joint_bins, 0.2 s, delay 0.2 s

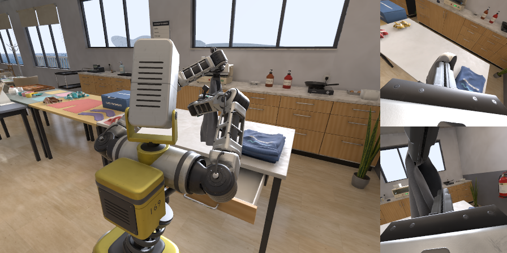R joints 127 -6 -125 78 -149 84 114, 627 7 1226, 94 -26 24, -27 -96 0, 2. L joints 125 -9 -81 41 -130 97 63, 603 32 1312, 80 38 -47, 43 -90 0, 2. Torso joints 349. Base. Camera -377 -366 1448, 81 45 -37, 49 -87 1

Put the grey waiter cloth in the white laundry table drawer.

129 131 128 131 127 128 128 1 128 128 128 128 128 128 128 2 128 128 128 128
